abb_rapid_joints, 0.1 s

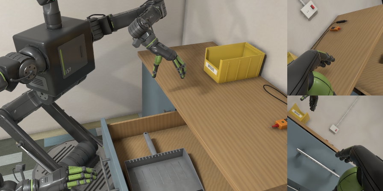R joints -4 93 -46 99 -141 -54 -153, 382 -361 79, 53 52 -67, 47 47 74, 96, tips 15 -12 123, 21 106 124, 4 106 125, -13 107 122, -28 104 102. L joints 108 39 -92 122 62 -91 94, 478 119 270, 15 -2 -99, -97 -21 -14, 96, tips 15 12 123, 21 -106 124, 4 -106 125, -13 -107 122, -28 -104 103. Torso joints 254. Camera 824 -786 814, -38 74 -55, 89 45 0
T_ROB_R: MoveAbsJ [-4.1,92.7,-46.2,98.6,-140.6,-53.7,-153.5], vmax, fine, tool0;
T_ROB_R: g_MoveTo 96.0;
T_ROB_R: Set_thumb [15.0,-12.0,123.1];
T_ROB_R: Set_index [21.1,105.7,124.2];
T_ROB_R: Set_middle [4.0,106.2,125.3];
T_ROB_R: Set_ring [-12.5,106.7,121.6];
T_ROB_R: Set_little [-28.1,104.4,102.2];
T_ROB_L: MoveAbsJ [108.2,39.3,-92.4,121.8,61.5,-91.1,94.5], vmax, fine, tool0;
T_ROB_L: g_MoveTo 96.0;
T_ROB_L: Set_thumb [14.9,12.3,122.9];
T_ROB_L: Set_index [21.1,-105.5,124.1];
T_ROB_L: Set_middle [3.8,-106.0,125.4];
T_ROB_L: Set_ring [-12.8,-106.8,121.9];
T_ROB_L: Set_little [-28.2,-103.9,102.5];
Set_torso [253.7];

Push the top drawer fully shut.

T_ROB_R: MoveAbsJ [-4.1,91.9,-46.1,98.8,-140.8,-53.0,-153.8], vmax, fine, tool0;
T_ROB_R: Set_thumb [14.9,-11.9,123.1];
T_ROB_R: Set_index [21.1,105.6,124.2];
T_ROB_R: Set_middle [3.9,106.2,125.3];
T_ROB_R: Set_ring [-12.6,106.7,121.6];
T_ROB_L: Set_thumb [15.1,11.7,122.7];
T_ROB_L: Set_index [21.2,-105.4,124.4];
T_ROB_L: Set_middle [3.8,-106.2,125.4];
T_ROB_L: Set_ring [-12.7,-105.9,122.0];
T_ROB_L: Set_little [-27.9,-103.6,102.8];
